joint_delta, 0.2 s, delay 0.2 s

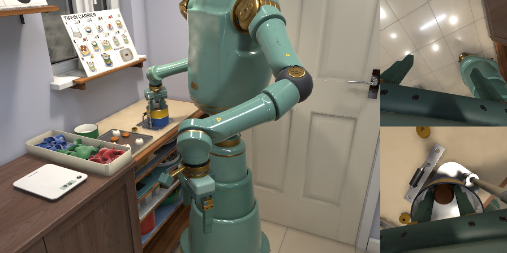R joints -35 25 18 110 48 -96 120, 158 -473 869, -2 -21 -98, -100 10 0, 40. L joints 20 62 -30 78 93 -91 30, 383 524 959, 0 0 -100, 0 -100 0, 110. Torso joints 508. Base. Camera 660 1142 1489, -36 -84 -40, -91 41 -3

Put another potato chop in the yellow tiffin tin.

R496499503509500498502512 B500500500
